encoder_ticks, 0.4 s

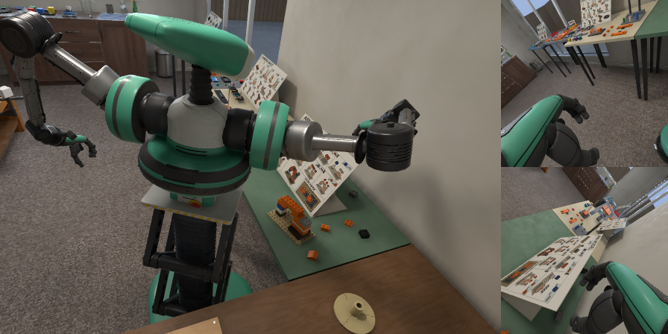R joints 56 124 -61 103 139 -59 -69, 307 -547 331, 8 -12 -99, 78 63 -1, 50, tips 15 14 124, 24 79 125, 6 79 125, -10 40 66, -21 40 59. L joints 13 134 -97 121 55 41 36, 114 502 143, 3 -17 -98, -100 2 -3, 50, tips 15 -14 124, 24 -79 125, 7 -79 125, -10 -40 66, -21 -39 59. Torso joints 341. Base. Camera -687 -237 884, 79 8 -60, 19 -98 11
2680,3459,1349,3221,3624,1380,1259,50,15,14,124,24,79,125,6,79,125,-10,40,66,-21,40,59,2194,3572,940,3424,2679,2512,2457,50,15,-14,124,24,-79,125,7,-79,125,-10,-40,66,-21,-39,59,341,0,0,2048

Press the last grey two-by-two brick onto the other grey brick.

2681,3461,1349,3224,3624,1382,1260,50,15,14,124,24,80,125,6,79,125,-10,40,66,-21,40,59,2192,3570,941,3422,2678,2513,2459,50,15,-14,124,24,-79,125,7,-79,125,-10,-40,66,-21,-39,59,341,-2,-11,2122
